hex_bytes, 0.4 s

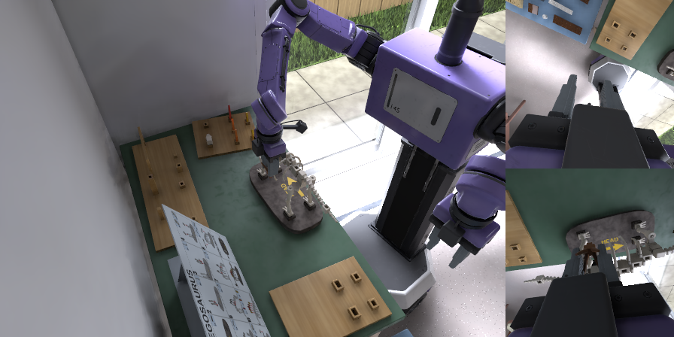R 16 792 728, 0 100 1, -43 -1 90, 26. L 350 672 381, 0 100 0, -59 0 80, 40. Base. Camera 1822, -3 74 68, 100 4 0

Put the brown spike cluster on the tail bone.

6BC4F97E580B8017BDD3280080080080080080091B800800800
